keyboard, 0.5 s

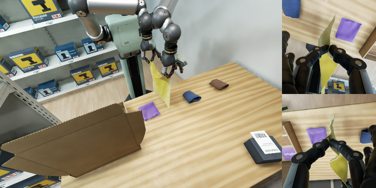R -3 478 708, 1 100 -3, 94 0 34, 0, tips 0 -7 145, 23 78 145, 0 6 148, -23 78 145. L 102 481 552, -1 100 1, -82 0 -58, 0, tips 0 8 146, 23 -77 145, 0 -5 148, -23 -77 145. Base. Camera 805, -9 74 66, 99 12 0

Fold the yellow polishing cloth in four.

R> f9 w23 i2 j1 L> a25 f6 w7 e10
